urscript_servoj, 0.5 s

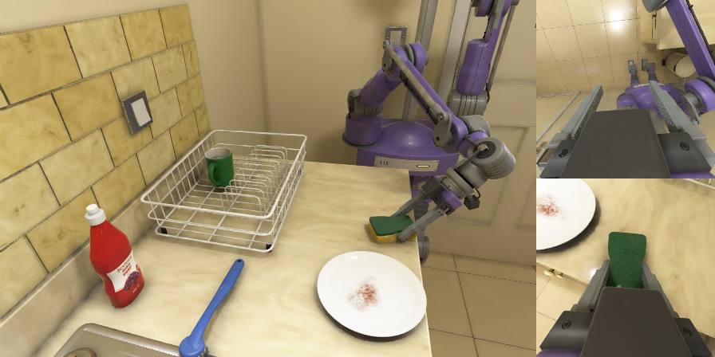R joints -24 46 103 -48 90 99, 622 -66 21, 22 -67 -71, -95 -32 0, 50. L joints -4 -6 39 -1 83 4, 289 158 411, 0 0 -100, 0 -100 0, 80. Torso joints 297. Camera 1268 -158 536, -81 -28 -52, -29 96 -7
servoj([-0.4246, 0.8050, 1.7939, -0.8318, 1.5640, 1.7277]) # right
rq_move(96) # right
servoj([-0.0711, -0.0972, 0.6735, -0.0087, 1.4461, 0.0716]) # left
rq_move(0) # left
set_torso([0.297])

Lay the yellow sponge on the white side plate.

servoj([-0.4245, 0.8062, 1.7959, -0.8318, 1.5639, 1.7276]) # right
rq_move(105) # right
